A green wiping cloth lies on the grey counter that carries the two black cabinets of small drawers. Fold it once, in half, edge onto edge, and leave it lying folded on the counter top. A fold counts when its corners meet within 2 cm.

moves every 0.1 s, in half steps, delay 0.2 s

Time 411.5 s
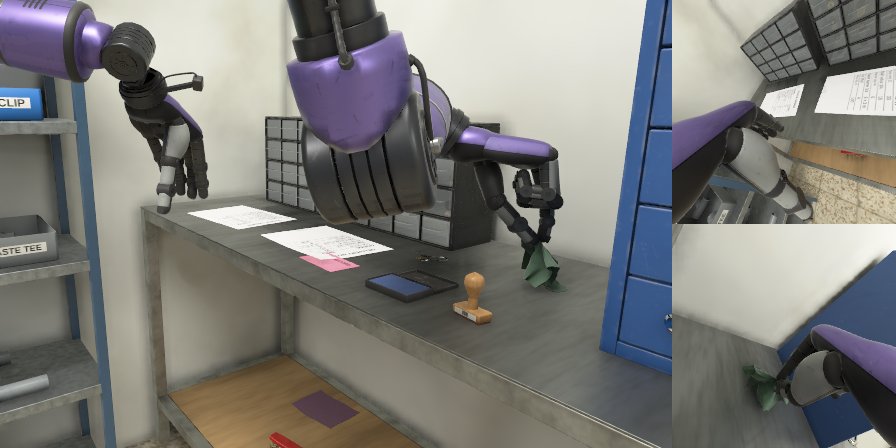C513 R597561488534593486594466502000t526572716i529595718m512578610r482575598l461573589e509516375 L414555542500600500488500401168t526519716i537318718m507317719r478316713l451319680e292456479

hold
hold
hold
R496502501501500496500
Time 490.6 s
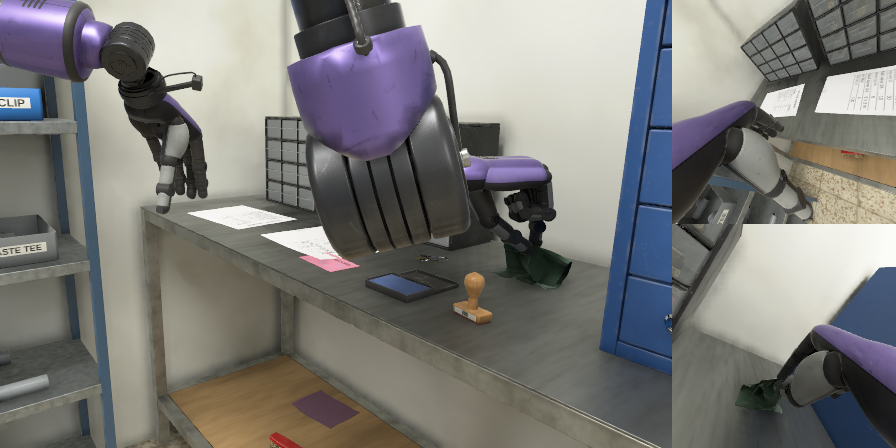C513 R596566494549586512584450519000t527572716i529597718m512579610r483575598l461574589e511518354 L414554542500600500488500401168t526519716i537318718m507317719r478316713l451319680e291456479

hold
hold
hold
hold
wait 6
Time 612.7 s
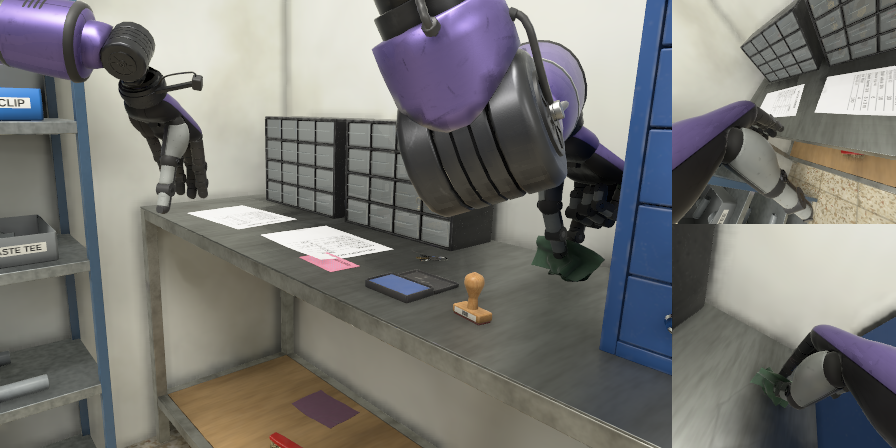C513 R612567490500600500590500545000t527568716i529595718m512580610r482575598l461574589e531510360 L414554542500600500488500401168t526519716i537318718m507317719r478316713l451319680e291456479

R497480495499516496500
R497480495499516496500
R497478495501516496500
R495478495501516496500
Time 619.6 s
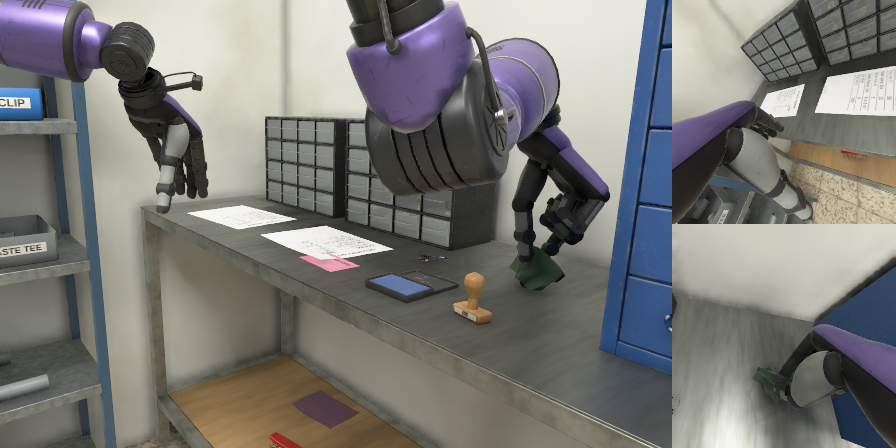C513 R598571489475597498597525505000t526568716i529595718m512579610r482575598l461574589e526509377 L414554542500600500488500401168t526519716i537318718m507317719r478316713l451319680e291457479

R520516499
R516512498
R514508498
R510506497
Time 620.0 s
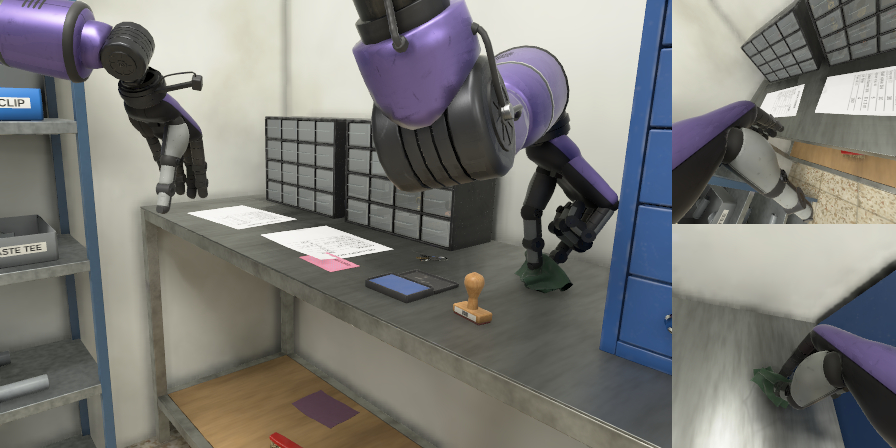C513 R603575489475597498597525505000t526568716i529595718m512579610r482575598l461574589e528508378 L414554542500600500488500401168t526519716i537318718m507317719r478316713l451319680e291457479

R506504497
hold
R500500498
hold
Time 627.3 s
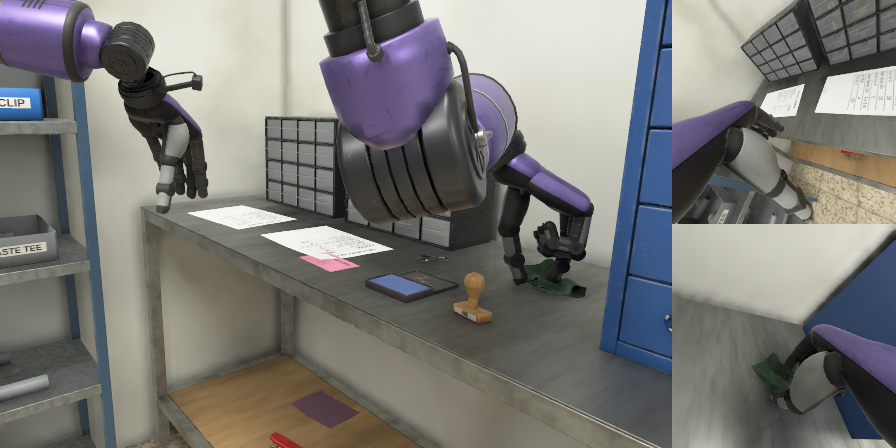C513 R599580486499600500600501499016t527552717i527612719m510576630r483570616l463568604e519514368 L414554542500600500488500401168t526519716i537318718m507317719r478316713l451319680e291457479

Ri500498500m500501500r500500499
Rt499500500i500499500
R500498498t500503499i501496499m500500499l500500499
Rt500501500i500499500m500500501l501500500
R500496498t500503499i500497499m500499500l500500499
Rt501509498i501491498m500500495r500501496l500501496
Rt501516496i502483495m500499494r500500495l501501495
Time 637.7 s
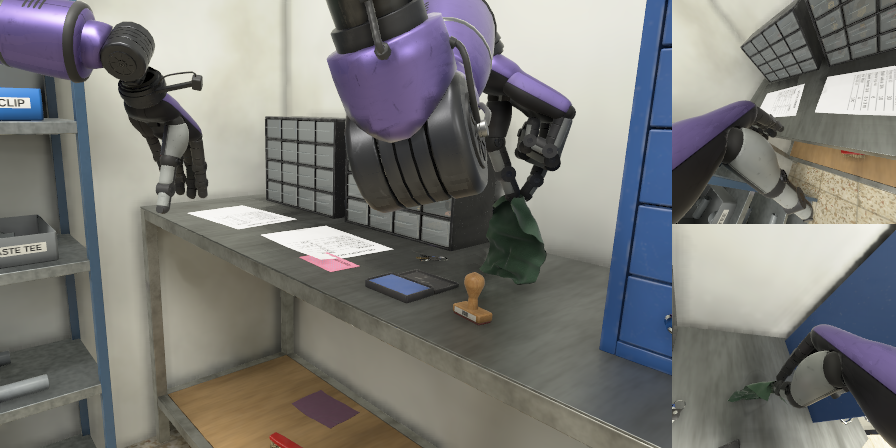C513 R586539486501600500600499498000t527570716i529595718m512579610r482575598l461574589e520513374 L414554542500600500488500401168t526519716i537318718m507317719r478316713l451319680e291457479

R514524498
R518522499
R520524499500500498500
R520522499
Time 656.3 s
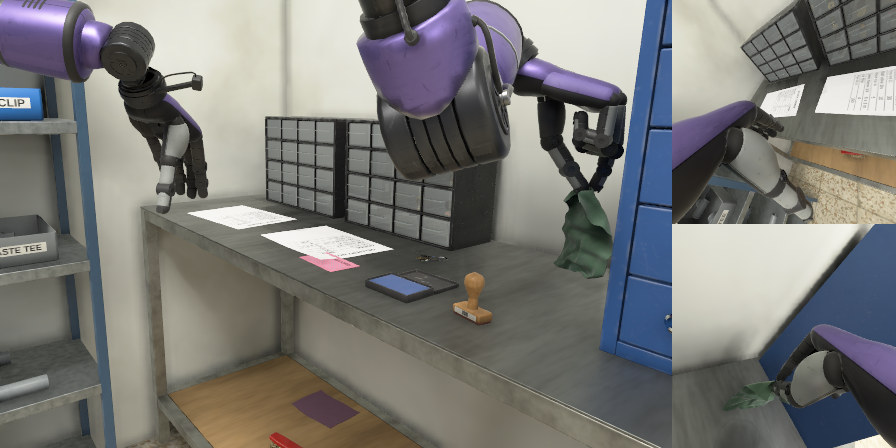C513 R617535485520598494594479472000t527570716i529595718m512579610r482575598l461574589e529505385 L414554542500600500488500401168t526519716i537318718m507317719r478316713l451319680e291457479

hold
hold
hold
R499498496
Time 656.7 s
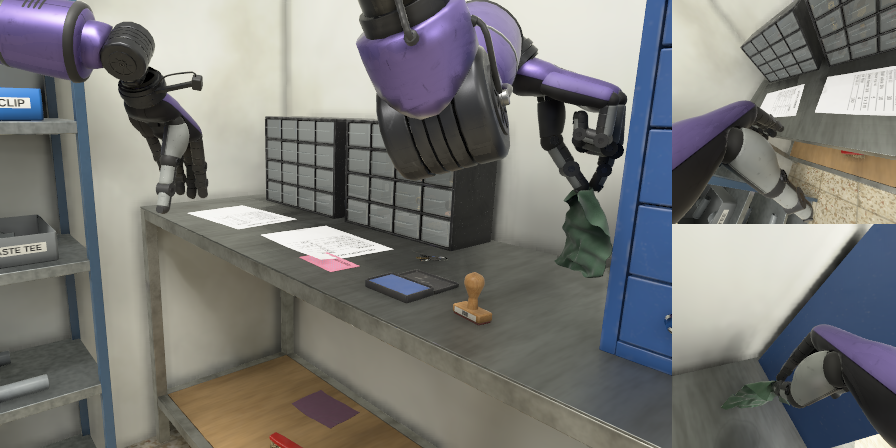C513 R617535485520598494594479472000t527570716i529595718m512579610r482575598l461574589e529505386 L414554542500600500488500401168t526519716i537318718m507317719r478316713l451319680e291457479

hold
hold
hold
hold
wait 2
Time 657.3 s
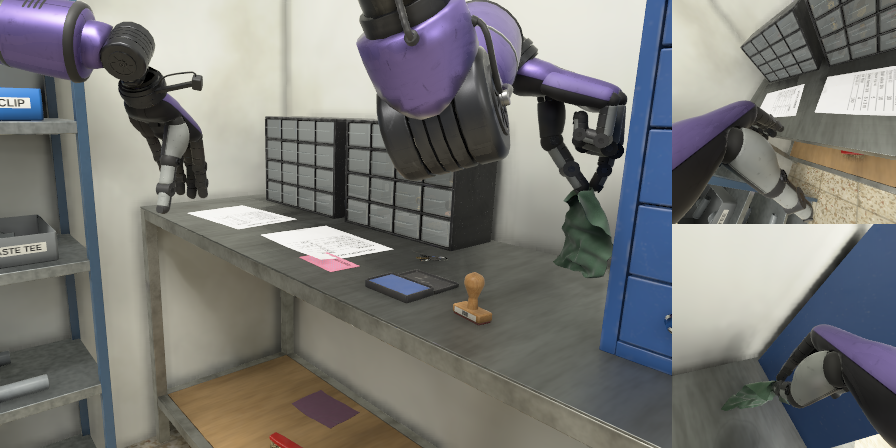C513 R617535485520598494594479472000t527570716i529595718m512579610r482575598l461574589e529505385 L414554542500600500488500401168t526519716i537318718m507317719r478316713l451319680e291457479

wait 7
R499502496
R497508495
R495514495500502500500
R490514497
R486514496500502500500
R484514496
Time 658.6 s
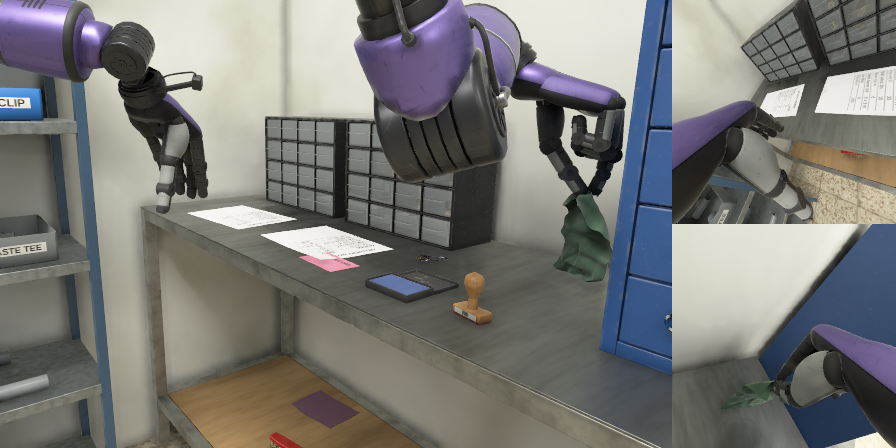C513 R616538484520598493593479471000t527570716i529595718m512579610r482575598l461574589e528506385 L414554542500600500488500401168t526519716i537318718m507317719r478316713l451319680e291457479

R484514496500502500500
R484512496
R484512496500502500500
R484510496
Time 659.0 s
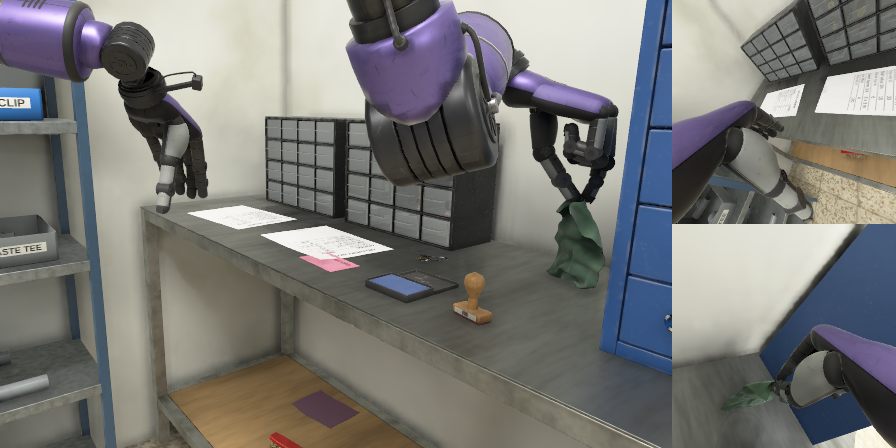C513 R613541484520598493593479470000t527570716i529595718m512579610r482575598l461574589e526507385 L414554542500600500488500401168t526519716i537318718m507317719r478316713l451319680e291457479

R482510496500502502500
R482510496500502502500
R482512496
R482512497500502500500
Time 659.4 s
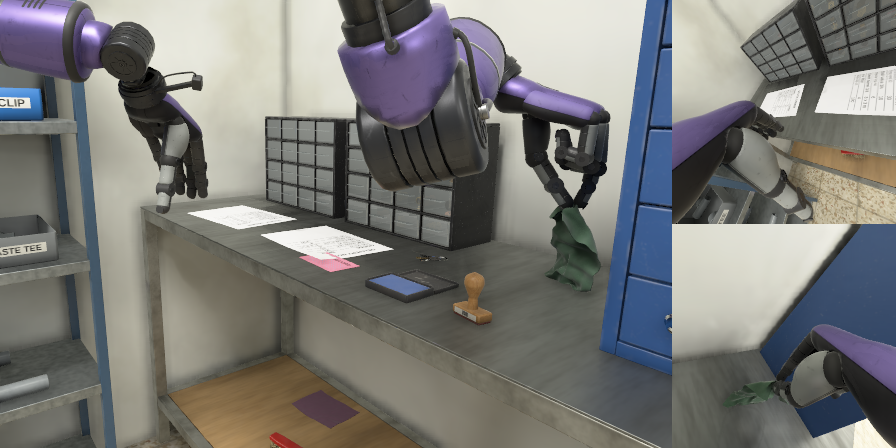C513 R609543484520598493593479469000t527570716i529595718m512579610r482575598l461574589e523509384 L414554542500600500488500401168t526519716i537318718m507317719r478316713l451319680e291457479

R484512498
R484510496
R486508496500502502500e499492524
R490506497
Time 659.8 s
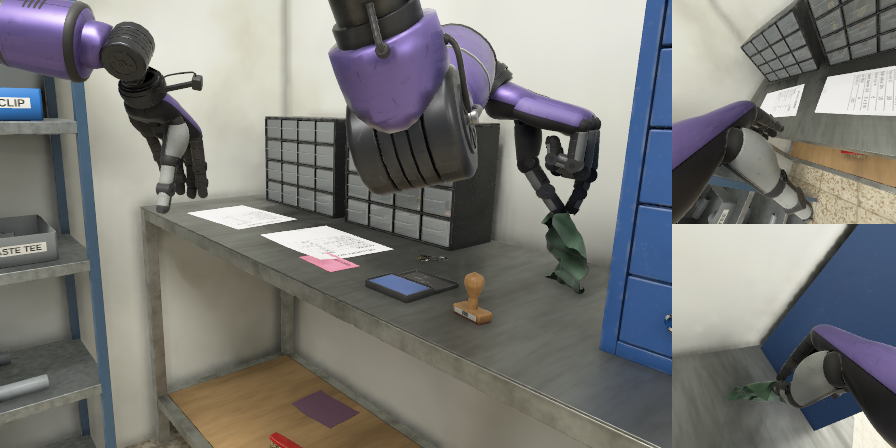C513 R606546484520598493592479468000t527570716i529595718m512579610r482575598l461574589e520510384 L414554542500600500488500401168t526519716i537318718m507317719r478316713l451319680e291457479

hold
hold
hold
hold
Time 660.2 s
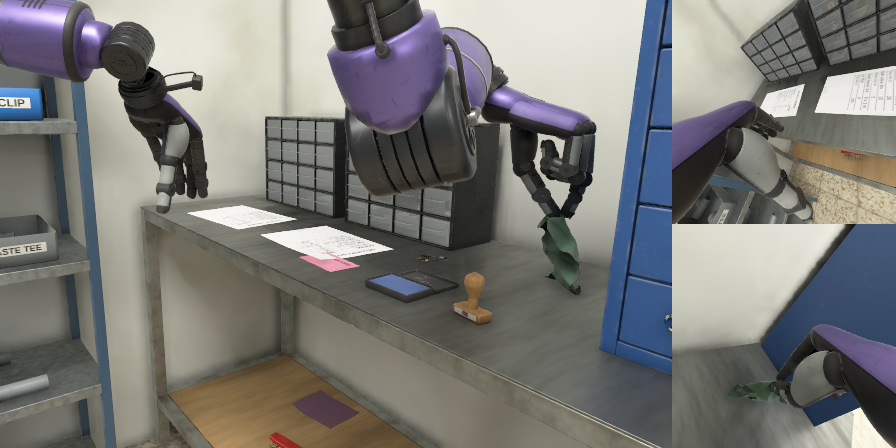C513 R605547484519598493592479467000t527570716i529595718m512579610r482575598l461574589e520510384 L414554542500600500488500401168t526519716i537318718m507317719r478316713l451319680e291457479

hold
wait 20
R500494498500500498500
R500490498
R503484496
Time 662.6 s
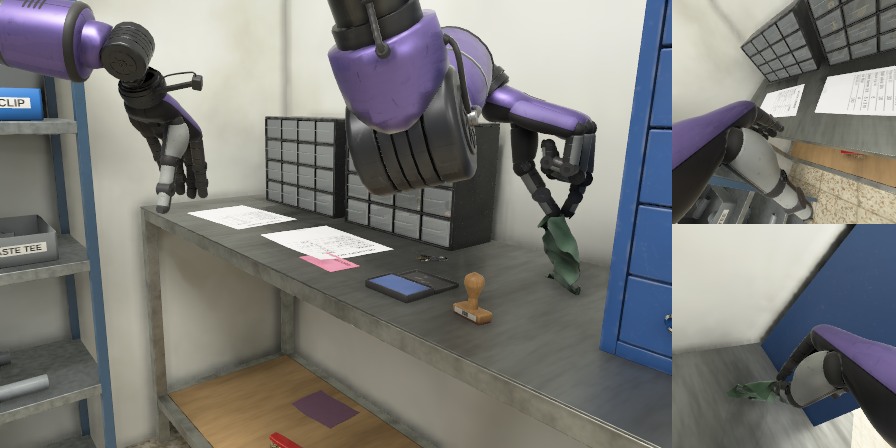C513 R605547484519598493592479467000t527570716i529595718m512579610r482575598l461574589e521510384 L414554542500600500488500401168t526519716i537318718m507317719r478316713l451319680e291457479

R505482497
R508482497500500498500
R508482499
R508482499
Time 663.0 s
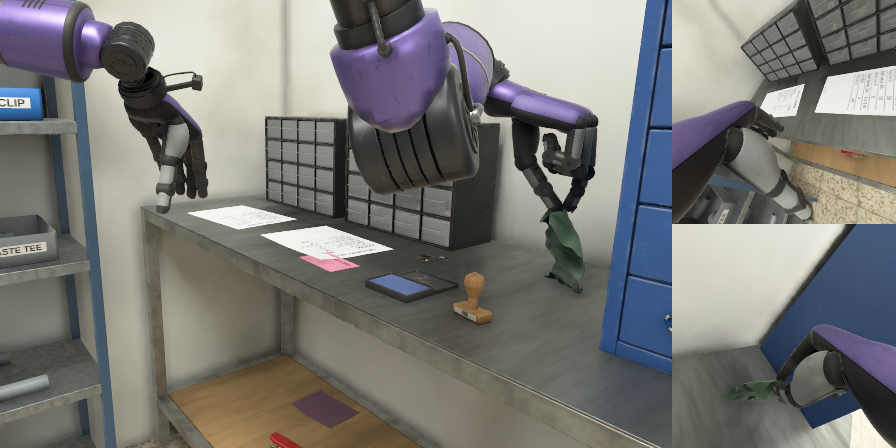C513 R606544484520598493592478467000t527570716i529595718m512579610r482575598l461574589e522509384 L414554542500600500488500401168t526519716i537318718m507317719r478316713l451319680e291457479

R508482497498500498500
R510484497
R512486498
R514486498
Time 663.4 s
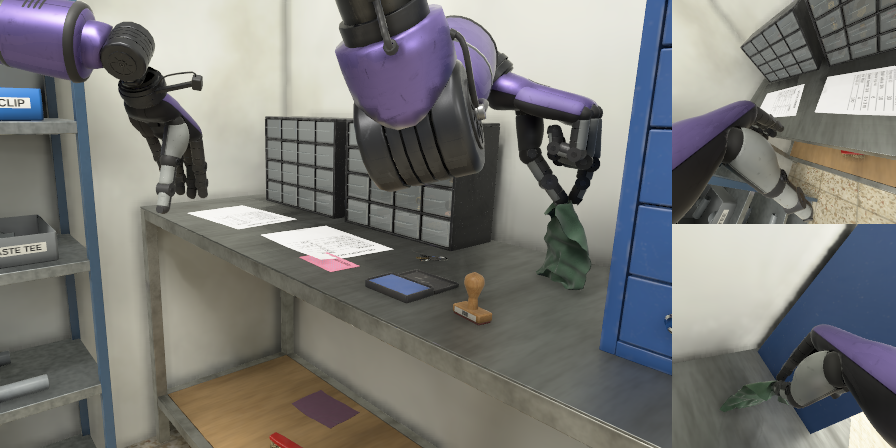C513 R608540484522597492592477467000t527570716i529595718m512579610r482575598l461574589e523508385 L414554542500600500488500401168t526519716i537318718m507317719r478316713l451319680e291457479

R514486498500500498500
R514486498
R515488496
R517490496500500498500
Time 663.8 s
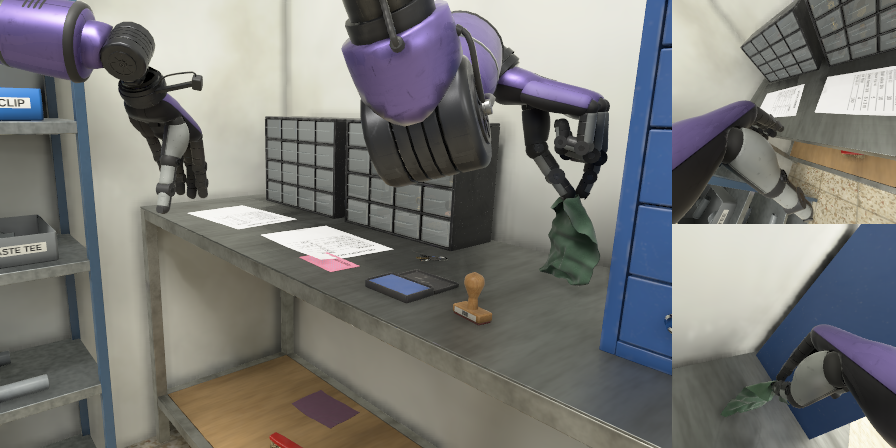C513 R611538484522597492592476468000t527570716i529595718m512579610r482575598l461574589e525507386 L414554542500600500488500401168t526519716i537318718m507317719r478316713l451319680e291457479

R519492497501500496500
R517494496
R517494496500500498500
R517494496500500498500
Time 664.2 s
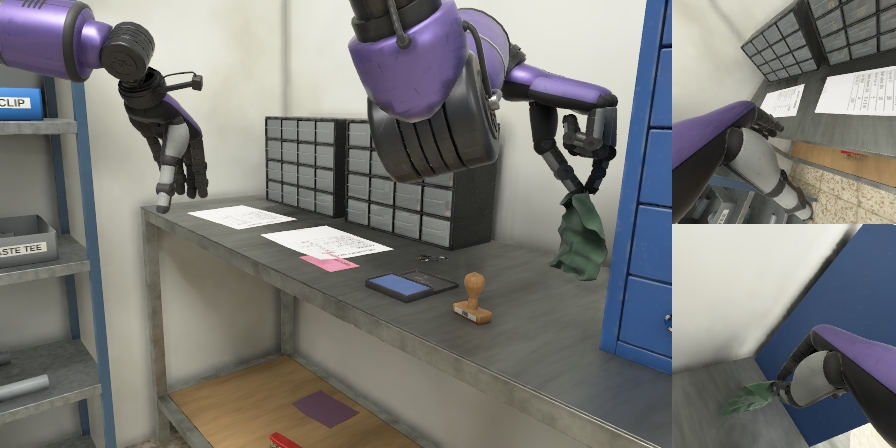C513 R615536484524597492591475468000t527570716i529595718m512579610r482575598l461574589e526506386 L414554542500600500488500401168t526519716i537318718m507317719r478316713l451319680e291457479

R517496496
R517498496500500498500
R514496498
R510496497500500498500
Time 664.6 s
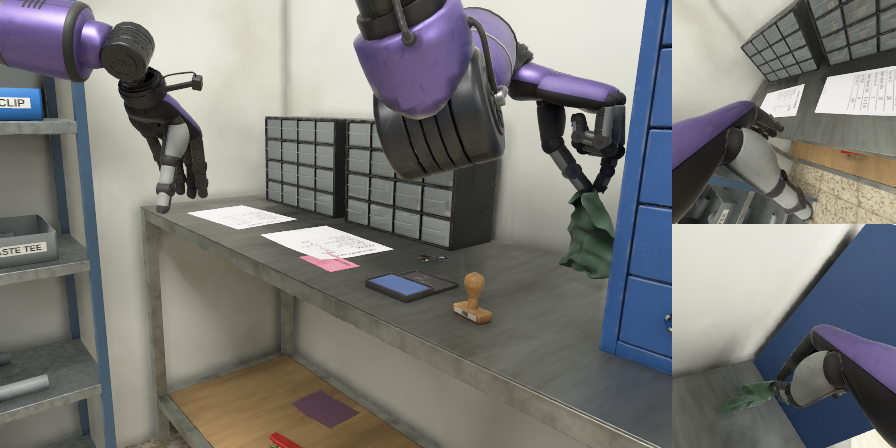C513 R618536484525597491591474468000t527570716i529595718m512579610r482575598l461574589e528505387 L414554542500600500488500401168t526519716i537318718m507317719r478316713l451319680e291457479

R508496497
R506498497500500498500
R505498497
hold
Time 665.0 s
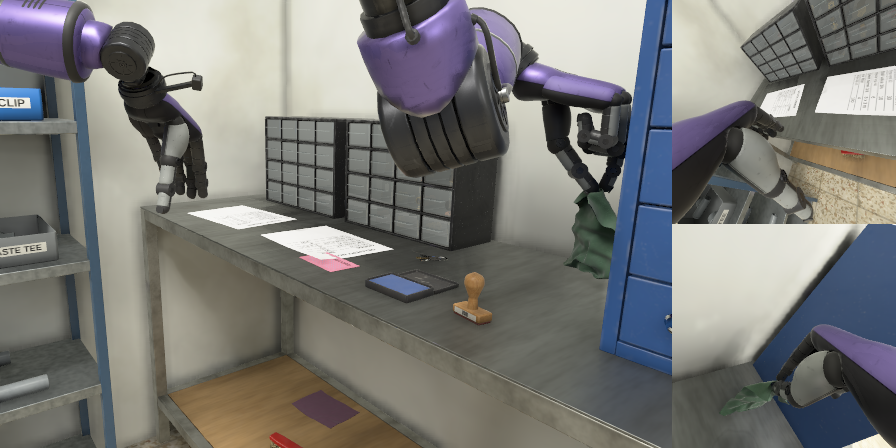C513 R621535484525596491591473468000t527570716i529595718m512579610r482575598l461574589e529505387 L414554542500600500488500401168t526519716i537318718m507317719r478316713l451319680e291457479

hold
hold
hold
hold
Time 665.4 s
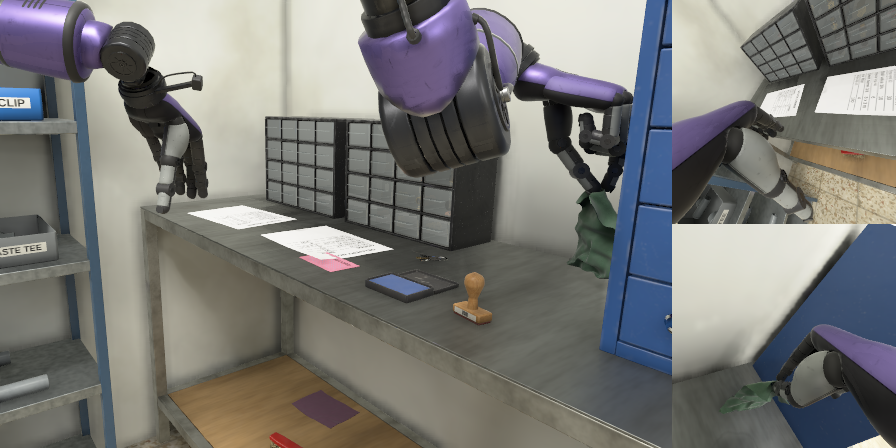C513 R622535484526596491591473468000t527570716i529595718m512579610r482575598l461574589e529505387 L414554542500600500488500401168t526519716i537318718m507317719r478316713l451319680e291457479

hold
hold
hold
hold
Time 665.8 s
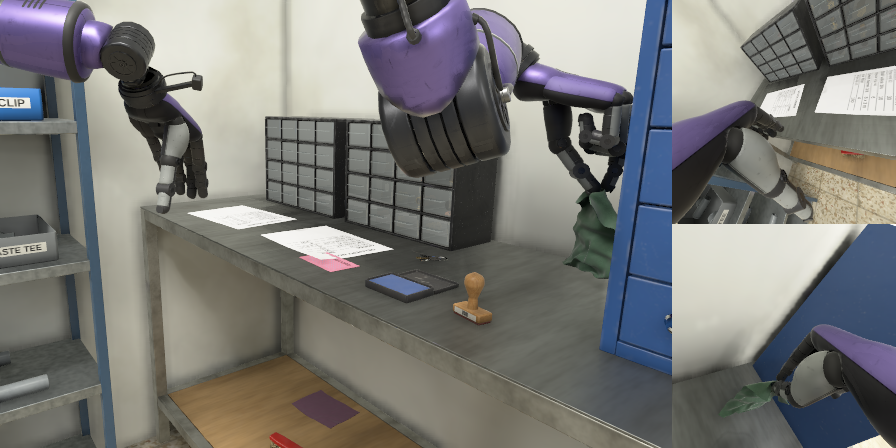C513 R622535484526596491591473468000t527570716i529595718m512579610r482575598l461574589e529505387 L414554542500600500488500401168t526519716i537318718m507317719r478316713l451319680e291457479

hold
hold
hold
hold
hold
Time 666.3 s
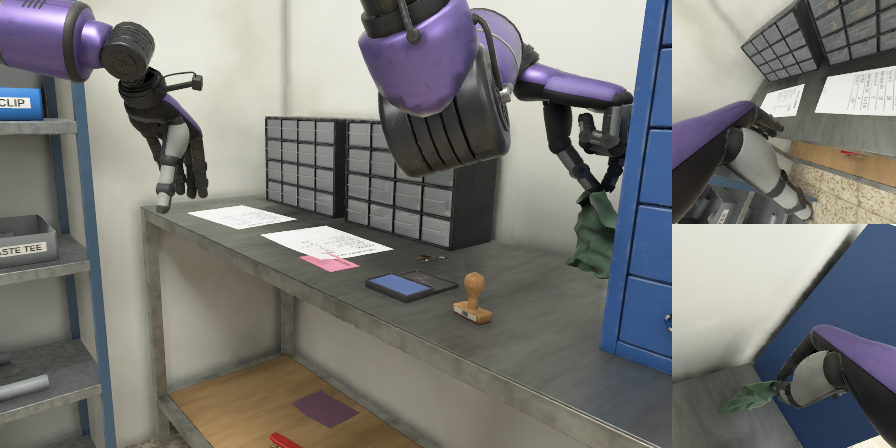C513 R621535484526596491591473468000t527570716i529595718m512579610r482575598l461574589e529505387 L414554542500600500488500401168t526519716i537318718m507317719r478316713l451319680e291457479

hold
hold
hold
hold
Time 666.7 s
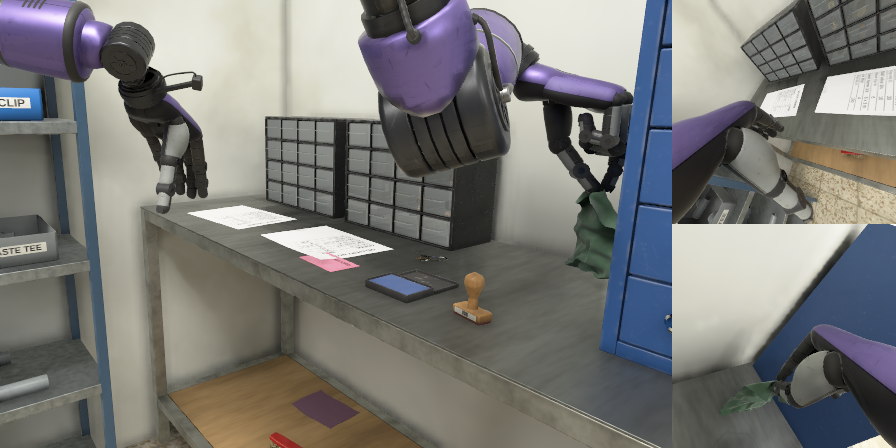C513 R621535484526596491591473468000t527570716i529595718m512579610r482575598l461574589e529505387 L414554542500600500488500401168t526519716i537318718m507317719r478316713l451319680e291457479

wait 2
R500506498
R500514498
R501518496
R501516496e501490522
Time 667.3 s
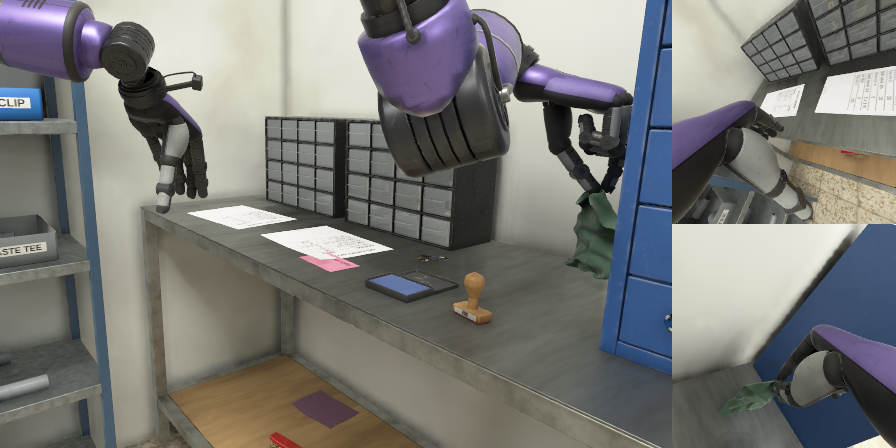C513 R622537484526596491591473468000t527570716i529595718m512579610r482575598l461574589e529505387 L414554542500600500488500401168t526519716i537318718m507317719r478316713l451319680e291457479

R499512496
R497508495
R486504496
R474504496
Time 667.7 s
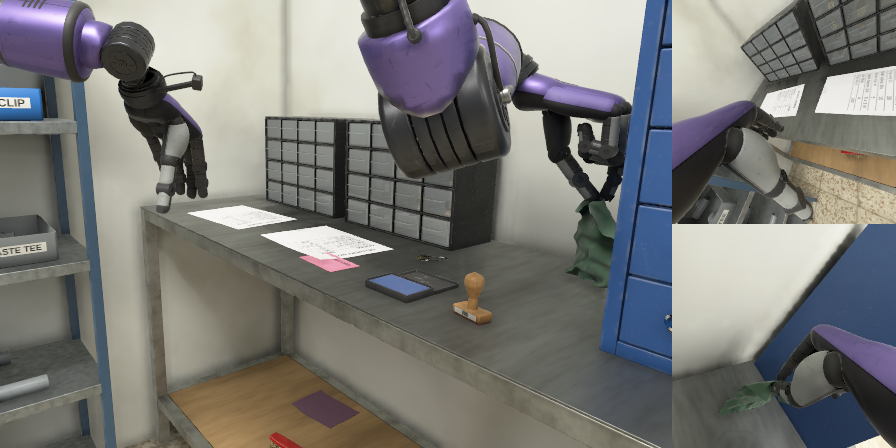C513 R622540483526596491590472468000t527570716i529595718m512579610r482575598l461574589e529505386 L414554542500600500488500401168t526519716i537318718m507317719r478316713l451319680e291457479

R468504496
R466506495
R468504496
R468506496
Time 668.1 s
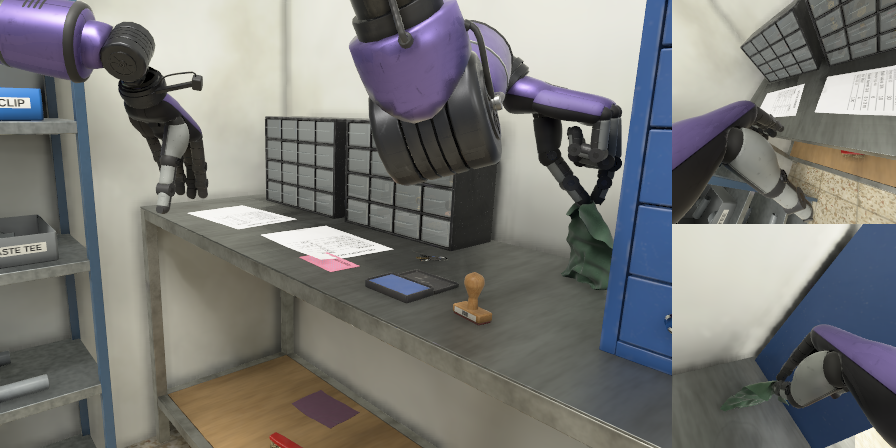C513 R616541483526596491591472468000t527570716i529595718m512579610r482575598l461574589e526507384 L414554542500600500488500401168t526519716i537318718m507317719r478316713l451319680e291457479

R468508496
R468508496
R468508496
R470510496
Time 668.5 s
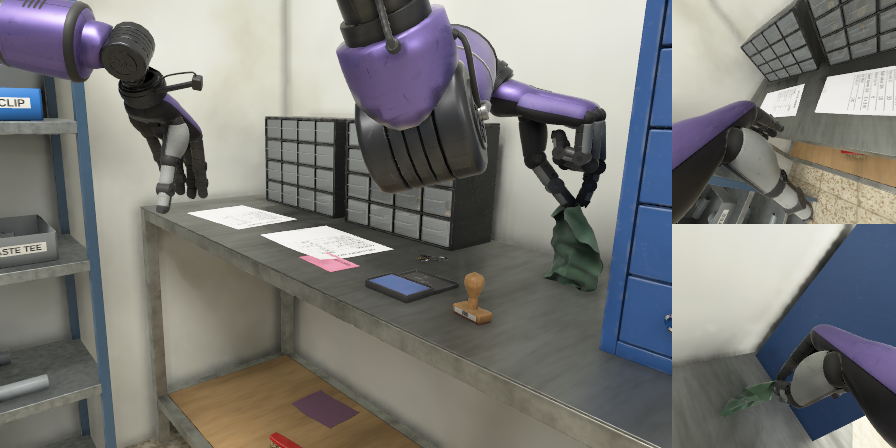C513 R609543483526596491590472468000t527570716i529595718m512579610r482575598l461574589e522509383 L414554542500600500488500401168t526519716i537318718m507317719r478316713l451319680e291457479

R470510496e490496525
R470510496e488498525
R470510496e467502532
R472512496e451506535
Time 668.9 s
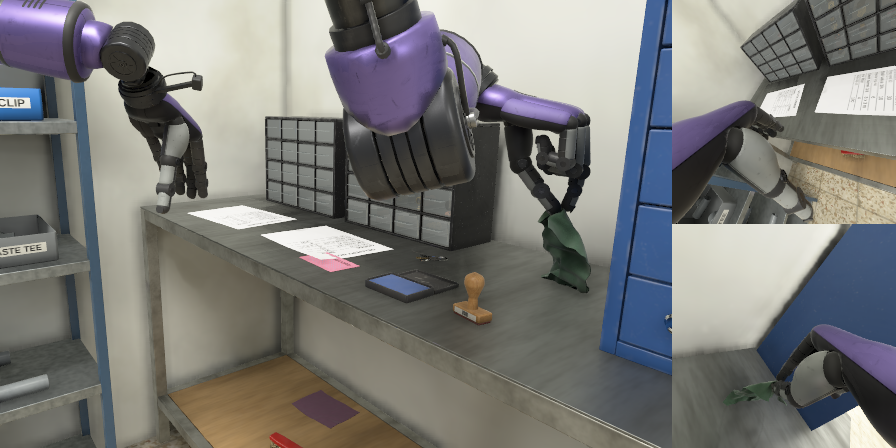C513 R603545482527596491590472468000t527570716i529595718m512579610r482575598l461574589e520511382 L414554542500600500488500401168t526519716i537318718m507317719r478316713l451319680e291457479

R476510497e461502535
R482508496
R490504497
hold
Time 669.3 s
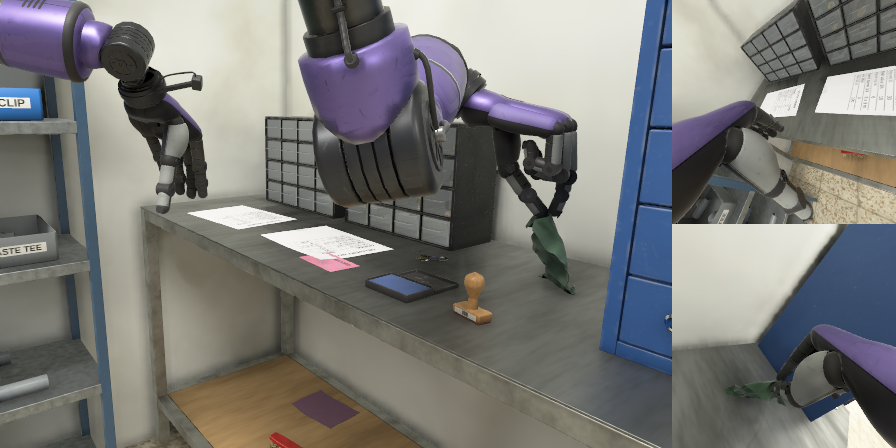C513 R598547482526596491591473468000t527570716i529595718m512579610r482575598l461574589e512513383 L414554542500600500488500401168t526519716i537318718m507317719r478316713l451319680e291457479

hold
L498498498
hold
hold
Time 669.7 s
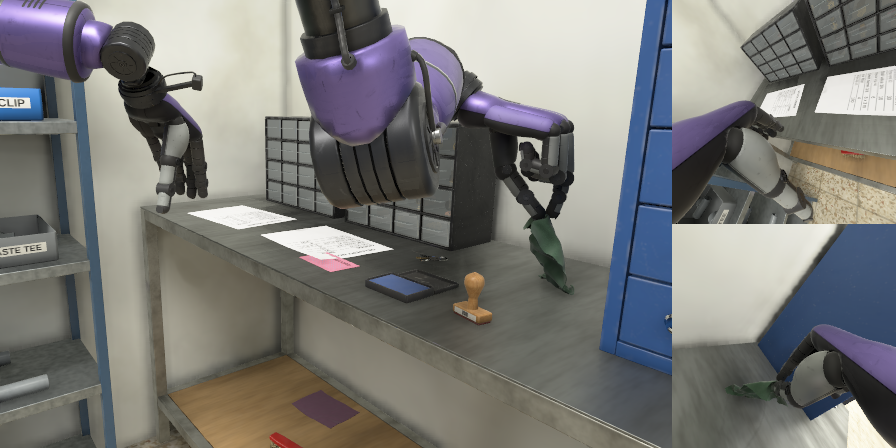C513 R597547482526596491591472468000t527570716i529595718m512579610r482575598l461574589e511514382 L414554542500600500488500401168t526519716i537318718m507317719r478316713l451319680e291457479

hold
hold
hold
hold
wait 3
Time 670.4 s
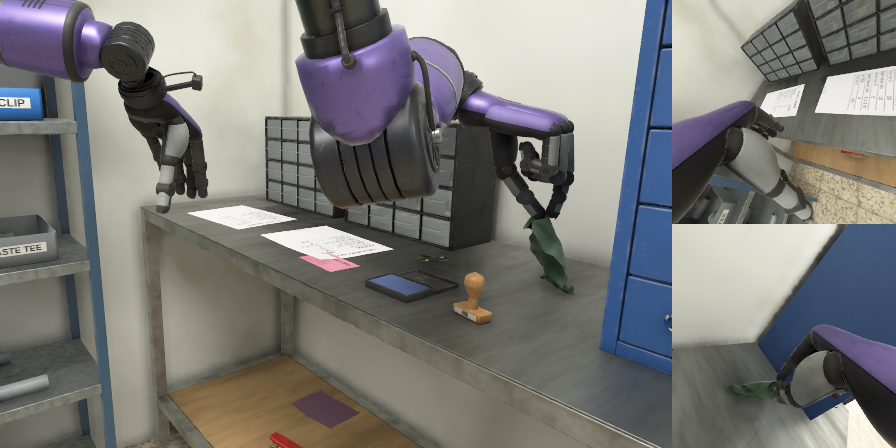C513 R597547482526596491591473468000t527570716i529595718m512579610r482575598l461574589e511513382 L414554542500600500488500401168t526519716i537318718m507317719r478316713l451319680e291457479

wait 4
R501498496
R501496496500494500500
R501492496498486498500
R499486496498478498500
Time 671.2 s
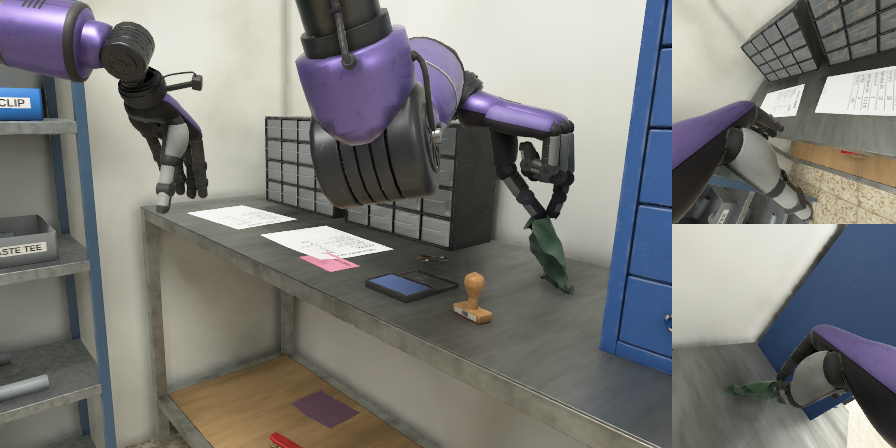C513 R597547482526596491591473469000t527570716i529595718m512579610r482575598l461574589e512514382 L414554542500600500488500401168t526519716i537318718m507317719r478316713l451319680e291457479

R499482496500472498500
R499482496500468500500
R497482495500468500500
R496482497500468498500
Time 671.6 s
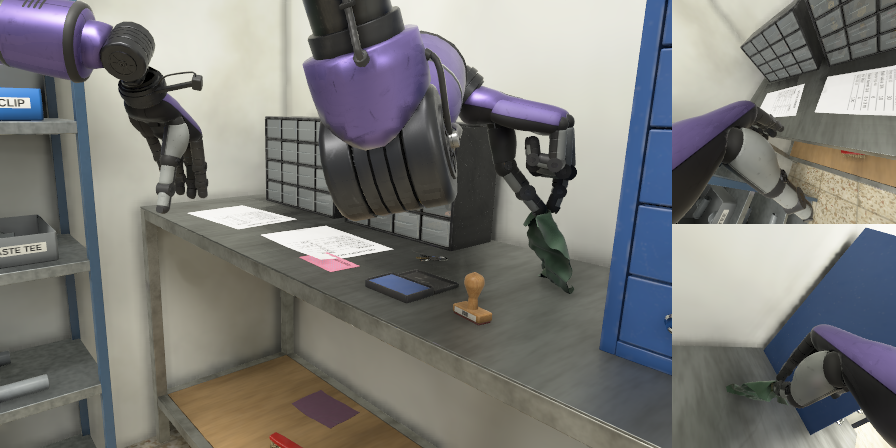C513 R597545482529596494594471485000t527570716i529595718m512579610r482575598l461574589e514515374 L414554542500600500488500401168t526519716i537318718m507317719r478316713l451319680e291456479

R496484497500468498500e531494464
R494484497498468498500e535492465
R494482497498468500500e533490466
R492484499500468500500e531488468
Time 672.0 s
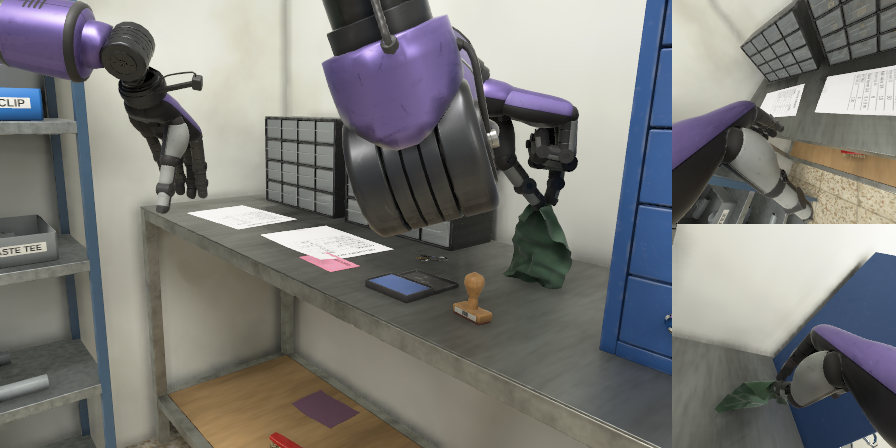C513 R597541483531595499595470509000t527570716i529595718m512579610r482575598l461574589e519515362 L414554542500600500488500401168t526519716i537318718m507317719r478316713l451319680e291456479

R492484499500468500500e533486468
R492486499500468500500e535486469
R492486499500468500500e536484471
R492488499502472500500e534482474
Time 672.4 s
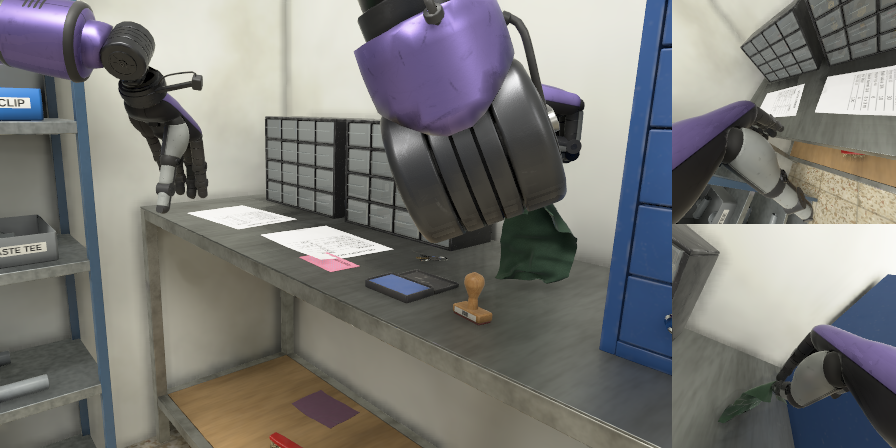C513 R595538483531595504590469532000t527570716i529595718m512579610r482575598l461574589e527513349 L414554542500600500488500401168t526519716i537318718m507317719r478316713l451319680e291456479

R492488497502476500500
R492490497502480500500
R494492497502482500500
R496496499502488500500
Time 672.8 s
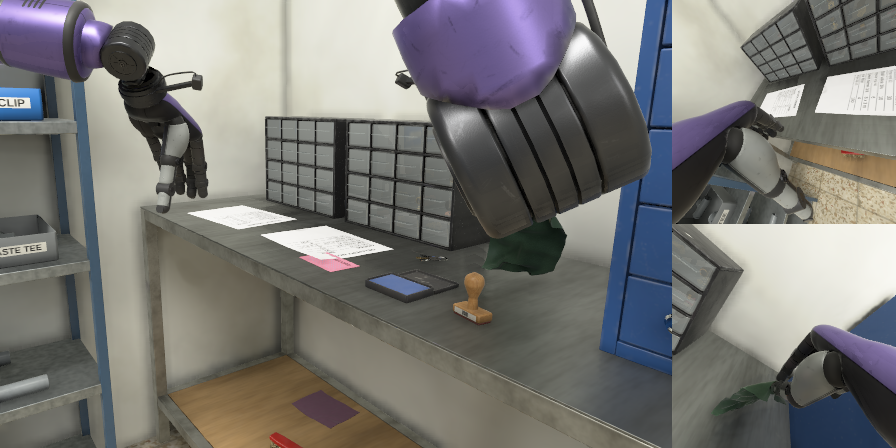C513 R593536484530595509581469550000t526570716i529594718m512579610r482575598l461574589e534509339 L414554542500600500488500401168t526519716i537318718m507317719r478316713l451319680e291456479

R498496498500492500500
hold
hold
hold
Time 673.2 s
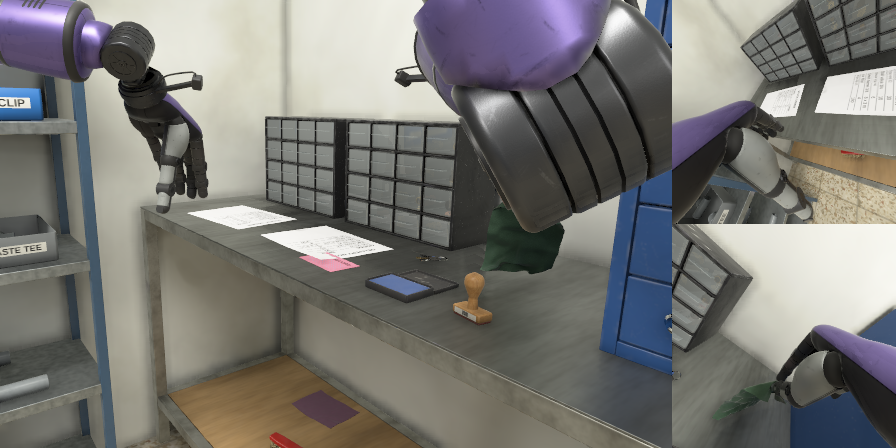C513 R592535485530595512576469557000t526570716i529594718m512579610r482575598l461574589e538506334 L414554542500600500488500401168t526519716i537318718m507317719r478316713l451319680e291456479

hold
hold
Ri502483494
hold
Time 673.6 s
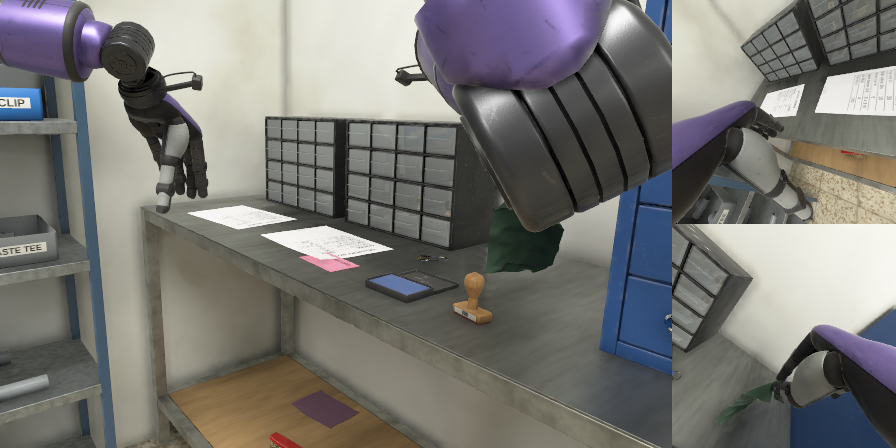C513 R592535485529595512577469556000t526570716i529594718m512579610r482575598l461574589e538506333 L414554542500600500488500401168t526519716i537318718m507317719r478316713l451319680e291457479

Rt502517494
hold
Rt502518494i503483493
hold
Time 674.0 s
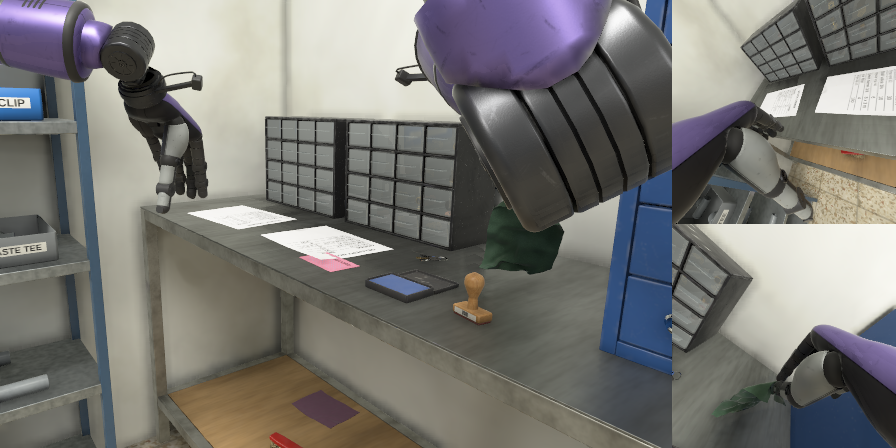C513 R592535485529595512577469556000t526570716i529594718m512579610r482575598l461574589e538506333 L414554542500600500488500401168t526519716i537318718m507317719r478316713l451319680e291457479

hold
hold
hold
hold
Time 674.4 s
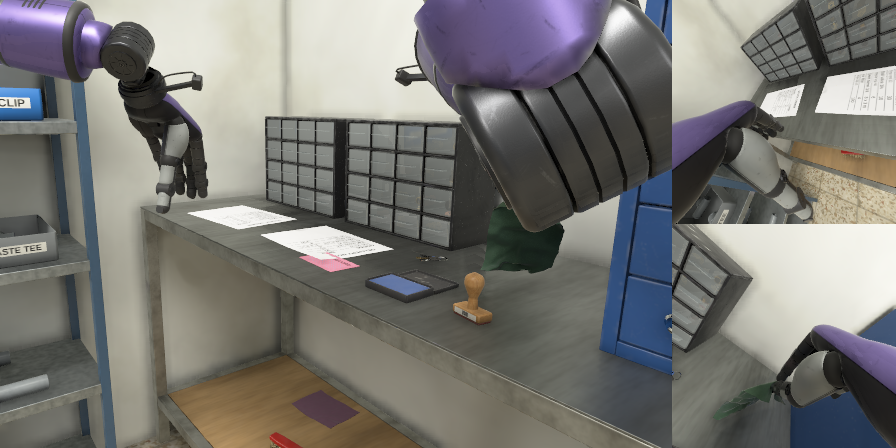C513 R592535485529595512577469556000t526570716i529594718m512579610r482575598l461574589e538506333 L414554542500600500488500401168t526519716i537318718m507317719r478316713l451319680e291456479

hold
hold
hold
hold
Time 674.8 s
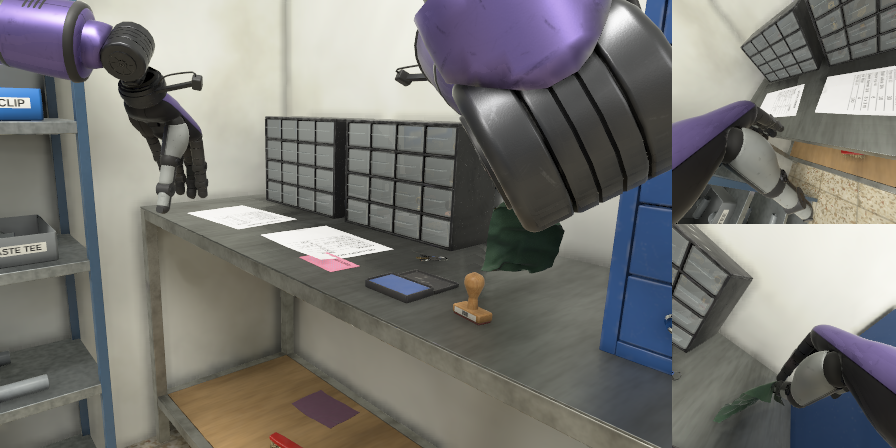C513 R592535485529595512577469556000t526570716i529594718m512579610r482575598l461574589e538506333 L414554542500600500488500401168t526519716i537318718m507317719r478316713l451319680e291456479

hold
hold
hold
hold
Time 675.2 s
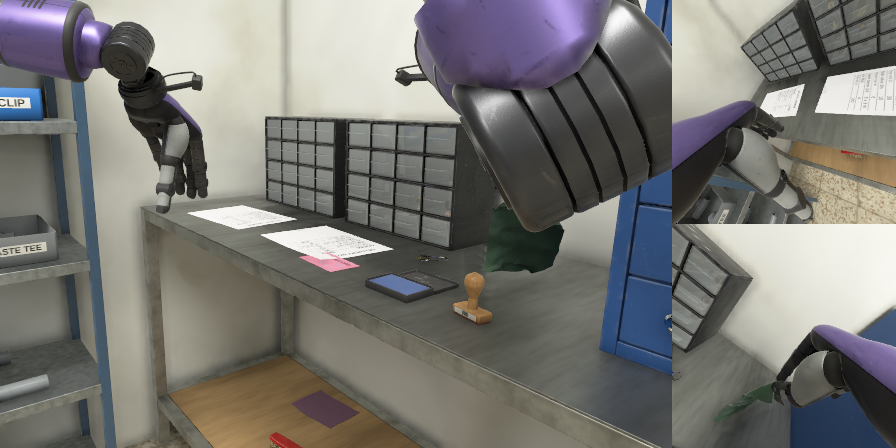C513 R592535485529595512577469556000t526570716i529594718m512579610r482575598l461574589e538506333 L414554542500600500488500401168t526519716i537318718m507317719r478316713l451319680e291456479

hold
hold
hold
hold
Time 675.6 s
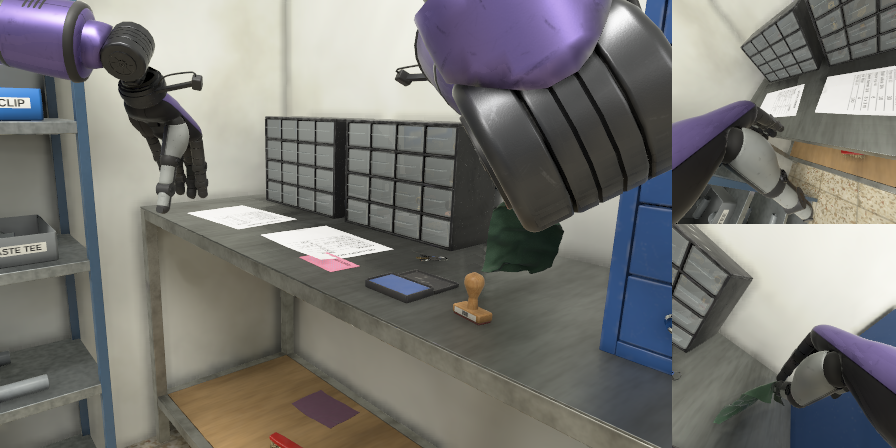C513 R592535485529595512577469556000t526570716i529594718m512579610r482575598l461574589e538506333 L414554542500600500488500401168t526519716i537318718m507317719r478316713l451319680e291456479

hold
hold
hold
hold
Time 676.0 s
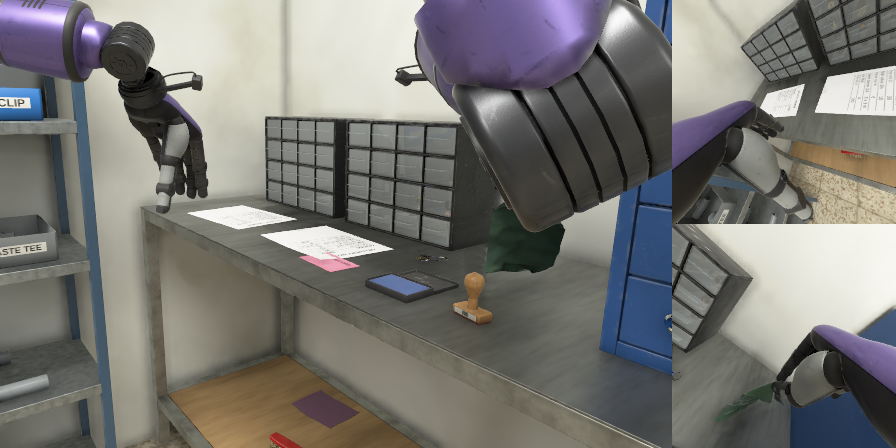C513 R592535485529595512577469556000t526570716i529594718m512579610r482575598l461574589e538506333 L414554542500600500488500401168t526519716i537318718m507317719r478316713l451319680e291456479

hold
hold
hold
hold
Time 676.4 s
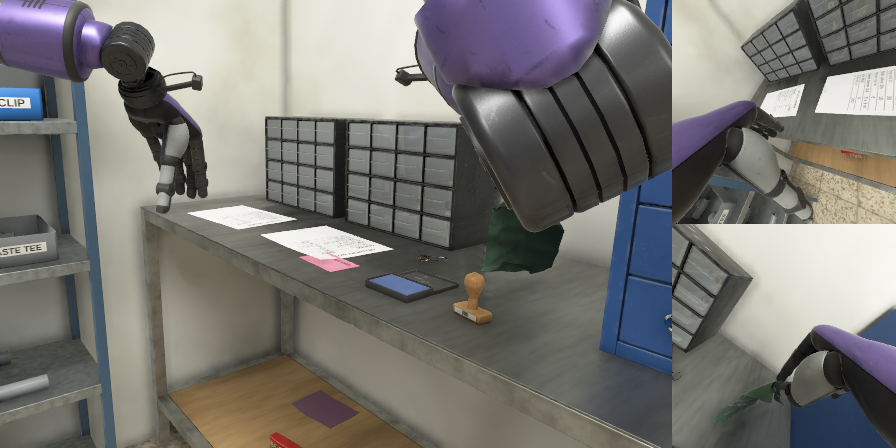C513 R592535485529595512577469556000t526570716i529594718m512579610r482575598l461574589e538506333 L414554542500600500488500401168t526519716i537318718m507317719r478316713l451319680e291456479

hold
hold
hold
hold
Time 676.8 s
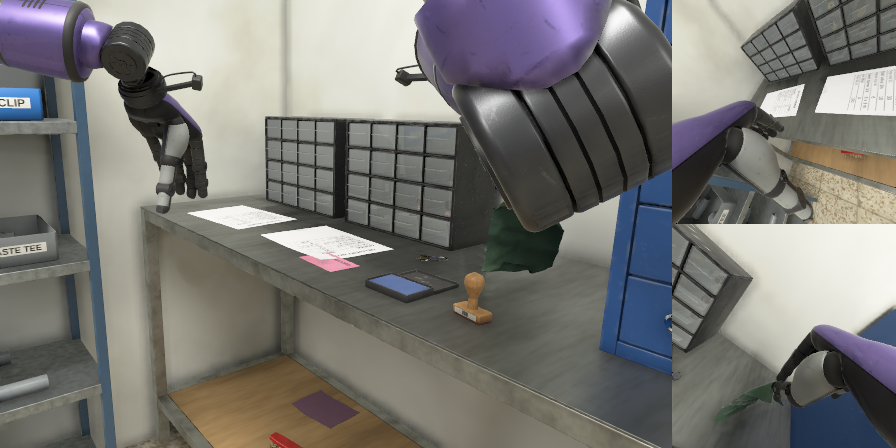C513 R592535485529595512577469556000t526570716i529594718m512579610r482575598l461574589e538506333 L414554542500600500488500401168t526519716i537318718m507317719r478316713l451319680e291456479

hold
hold
hold
hold
